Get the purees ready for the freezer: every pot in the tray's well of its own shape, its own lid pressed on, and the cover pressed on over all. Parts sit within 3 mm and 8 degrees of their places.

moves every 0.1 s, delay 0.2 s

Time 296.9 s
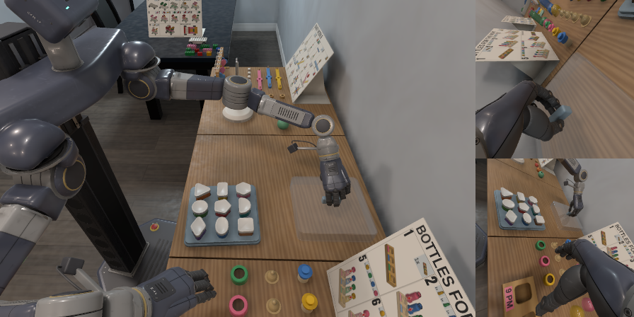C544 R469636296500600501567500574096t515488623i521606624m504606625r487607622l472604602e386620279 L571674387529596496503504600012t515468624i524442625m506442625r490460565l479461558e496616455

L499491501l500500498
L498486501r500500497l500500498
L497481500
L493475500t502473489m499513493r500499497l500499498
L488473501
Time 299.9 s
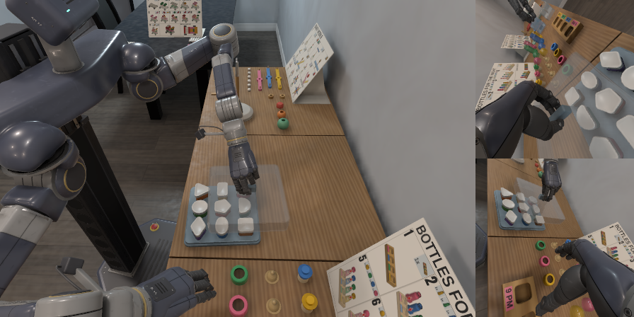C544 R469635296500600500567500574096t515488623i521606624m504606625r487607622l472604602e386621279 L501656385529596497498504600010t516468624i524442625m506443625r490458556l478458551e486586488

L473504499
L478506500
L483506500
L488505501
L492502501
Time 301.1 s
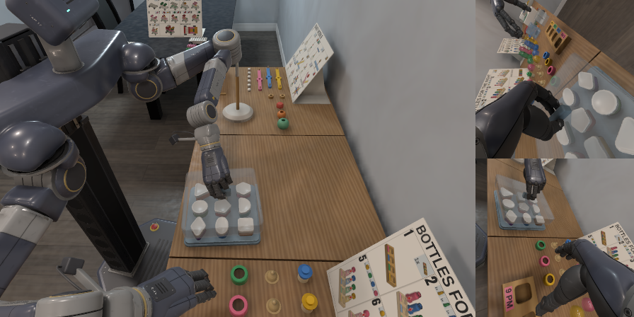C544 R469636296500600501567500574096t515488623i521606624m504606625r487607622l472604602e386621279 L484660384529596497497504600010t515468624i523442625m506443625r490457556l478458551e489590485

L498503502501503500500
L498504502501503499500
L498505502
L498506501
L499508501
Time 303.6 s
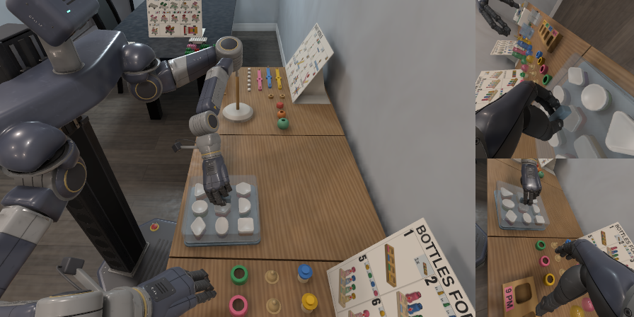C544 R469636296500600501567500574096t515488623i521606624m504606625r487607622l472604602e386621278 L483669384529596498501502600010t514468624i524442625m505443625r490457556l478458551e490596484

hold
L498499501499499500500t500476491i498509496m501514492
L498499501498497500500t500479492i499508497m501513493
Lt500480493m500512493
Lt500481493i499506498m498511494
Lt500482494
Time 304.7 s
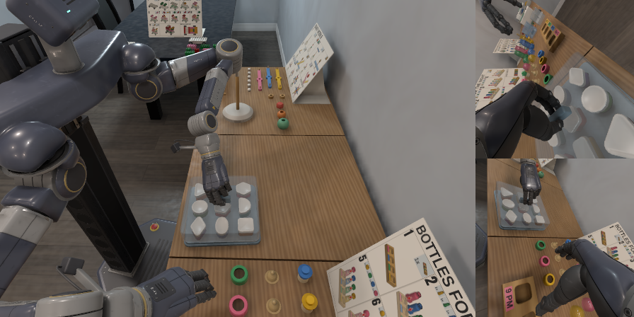C544 R469636296500600501567500574096t515488623i521606624m504606625r487607622l472604602e386621278 L483669384530596497498504600011t514468624i524442625m505442625r490457556l478458551e490598485

Lm500510495
L499500501501498500500i499505498
L499500501501496500500
L499500501
hold
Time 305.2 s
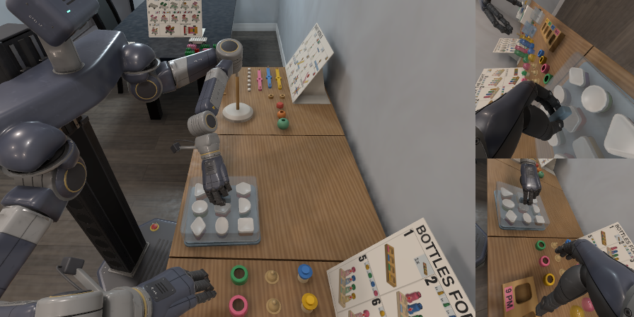C544 R469636296500600500567500574096t515488623i521606624m504606625r487607622l472604602e386621278 L483669384529596498497503600011t514469624i524443625m506443625r490457556l478458551e490598484

L499501501
L499502501
hold
L500501501
L500501500
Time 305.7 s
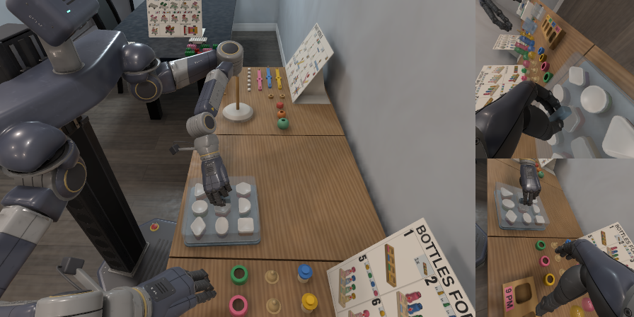C544 R469636296500600501567500574096t515488623i521606624m504606625r487607622l472604602e386621278 L483670384529596499495503600011t514468624i524442625m506443625r490457556l478458551e491599484

L499501500
L499501501
L499502501
hold
L499501501
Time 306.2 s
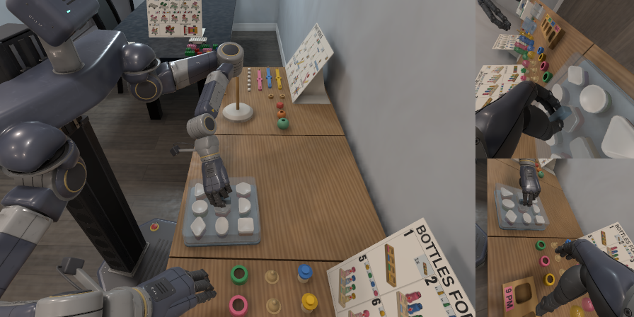C544 R469636296500600501567500574096t515488623i521606624m504606625r487607622l472604602e386621278 L483671384530596499495503600011t514468624i524442625m506443625r490457556l478458551e491600484

hold
L499500501
L499501501
hold
L499501501
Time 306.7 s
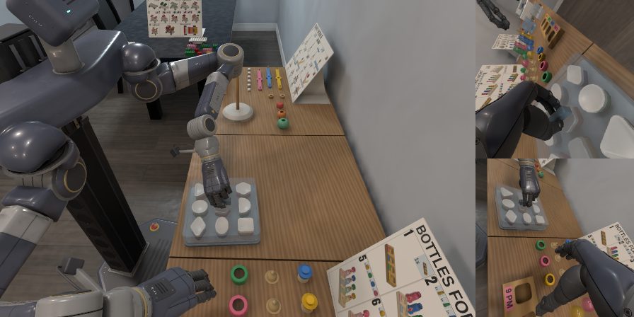C544 R469636296500600501567500574096t515488623i521606624m504606625r487607622l472604602e386621278 L483672384529596499495503600011t514468624i524442625m506442625r490457556l478458551e491601484

hold
L499499501
Lt502483494i499505499
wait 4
Lt502481494i499506498m500511495
L499500501t503474489i498510496m500515492
L499501501t503473489i498511496
L499502501t503472489m498516492
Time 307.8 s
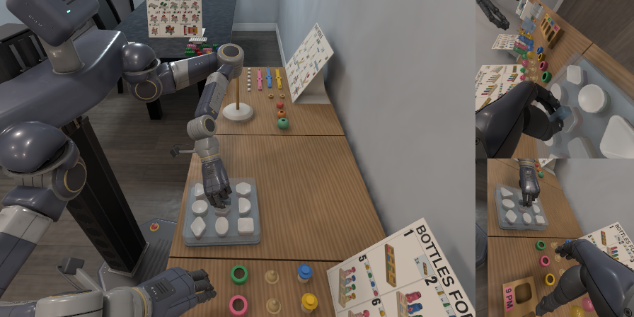C544 R469636296500600501567500574096t515488623i521606624m504606625r487607622l472604602e386621278 L483672384529596499495503600011t514468624i523442625m506442625r490457556l478458551e491602483

L499503502i498511496m497515493
L499504502m498515492
Lm500516492
L499505502
L499506502
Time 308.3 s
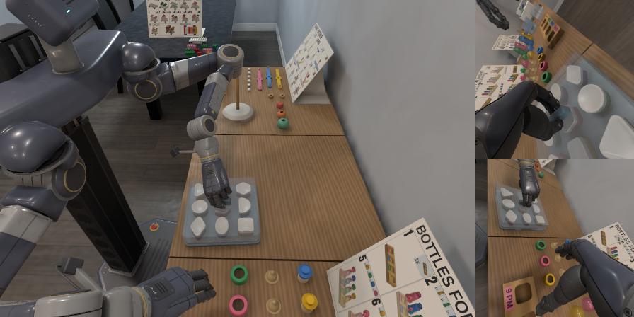C544 R469636296500600500567500574096t515488623i521606624m504606625r487607622l472604602e386621278 L483672384530595498495503600010t514468624i523443625m507443625r490457556l478458551e491602484

L499506502
L499507502
L499508502
L499508502t504472489i498513495m497513495
hold
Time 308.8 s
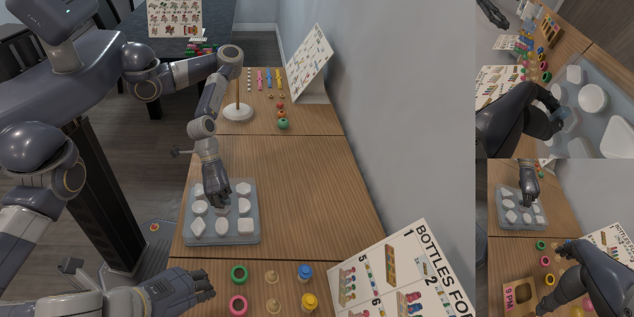C544 R469636296500600500567500574096t515488623i521606624m504606625r487607622l472604602e386621278 L483672384530595498495503600010t514468624i523443625m508443624r490457556l478458551e491603484

hold
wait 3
L499504502
L499502502t503478492i499510496m499510495
L499501501t501493498i499504499m500504498
Lt500501500i500499500m500499500
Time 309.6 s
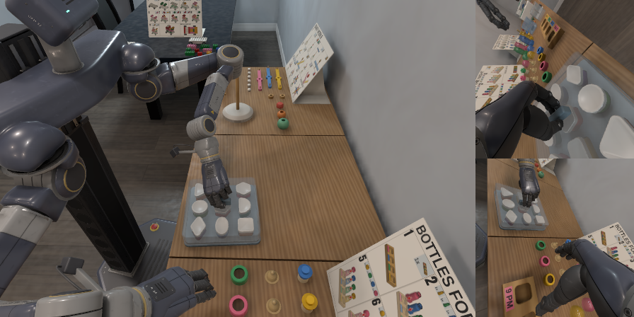C544 R469636296500600501567500574096t515488623i521606624m504606625r487607622l472604602e386621278 L483672384530595499495503600010t514468624i523443625m507443625r490457556l478458551e491602484

Lt500502500i499498500m500498500
L499502502t500503500i500497500m500497500
Lt500504500i500496500m500496500
Lt501509500i500486500m500488500r500502504l500502504
Lt501506500i501484500r500501503l500501503
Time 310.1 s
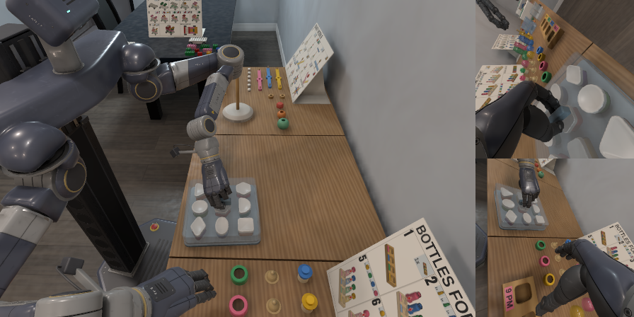C544 R469636296500600501567500574096t515488623i521606624m504606625r487607622l472604602e386621278 L483672384530596499495503600016t514471624i523441625m507440625r490457556l478458551e491602484

Li501484500r500502507l501502506
Li501489500r500500504
Lr500500504l500500503
Lr500500502l500500502
Li500499501r500500502
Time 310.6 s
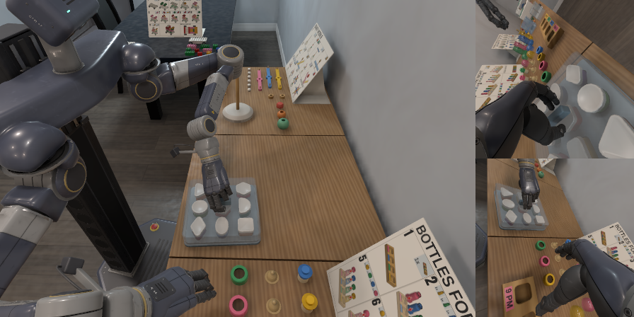C544 R469636296500600500567500574096t515488623i521606624m504606625r487607622l472604602e386621278 L483672384529596499495503600037t514478624i524424625m507429625r490459563l479461557e491602484

Ll501501502
Li501501501r500500501
L499500501i501502500r500501501
L500497501i501503500
L499492502
L499485502i500503500
L499479502t500505500i499497500m499495500
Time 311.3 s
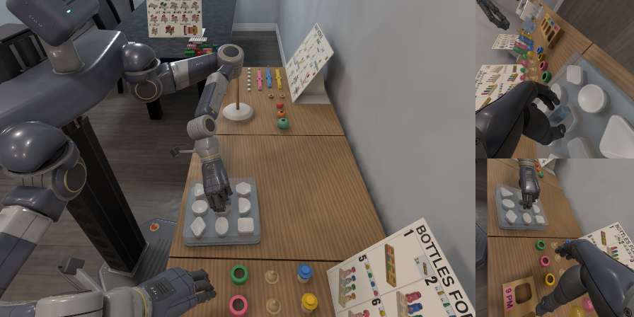C544 R470636296500600501567500574096t515488623i521606624m504606625r487607622l472604602e386621278 L483671384529596499495503600036t515478624i524426625m507428625r490460566l479461559e491602484

L502473503500499501500t500514500i499488500m499486500e495473503
L505470505500498501500t500521500i500479500m500479500
L511471508500495502500t501523500i500479500m500478500
L516473511500493504500i500485500m500485500e489488515
L520475513500492505500e490500518
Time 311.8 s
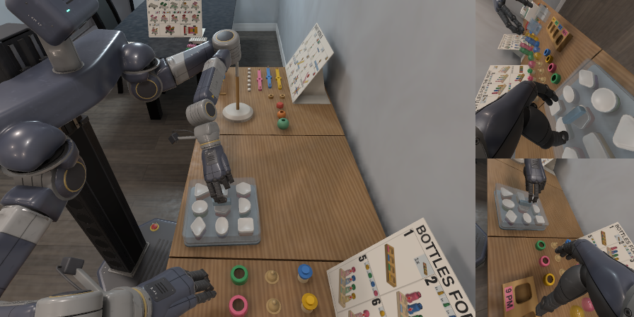C544 R469636296500600501567500574096t515488623i521606624m504606625r487607622l472604602e386621279 L484658386528596500493503600068t514494624i524411626m506412625r490460566l479461559e488590486

L522477514500491505500t500502500e492510518
L521478514500491505500e493513515
L519480513500492505500
L516483511500494504500
L513486509500495502500e498504505
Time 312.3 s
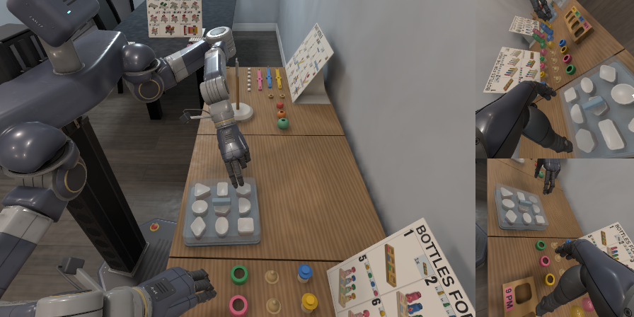C544 R470636296500600501567500574096t515488623i521606624m504606625r487607622l472604602e386621278 L496644393518598503475501597090t515506624i524400626m506401625r490460566l479461559e482591496

L508491507500496501500e501510503
L505496505500498501500
L502498503
Le501504499
hold
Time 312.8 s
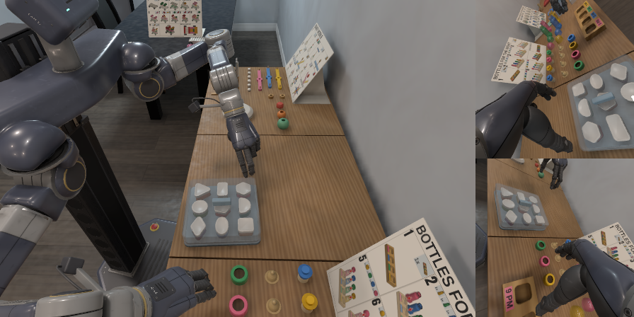C544 R469636296500600500567500574096t515488623i521606624m504606625r487607622l472604602e386620279 L501640396515599504470501595090t515506624i524400626m506401625r490460566l479461559e481593498

hold
hold
hold
hold
hold
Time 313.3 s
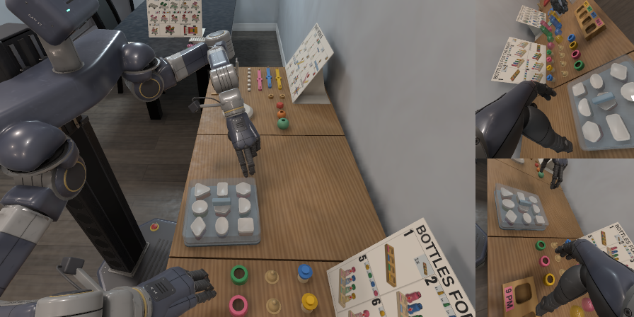C544 R469636296500600500567500574096t515488623i521606624m504606625r487607622l472604602e386621279 L501639396515599504470500595090t515506624i524400626m506401625r490460566l479461559e482594498

hold
hold
hold
hold
hold
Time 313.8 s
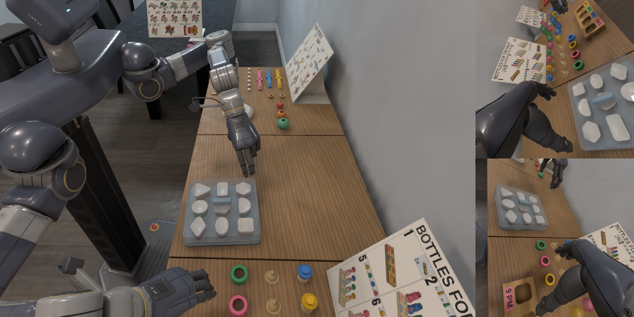C544 R469636296500600500567500574096t515488623i521606624m504606625r487607622l472604602e386621279 L501640396515599504470500595090t515506624i524400626m506401625r490460566l479461559e482594498

done
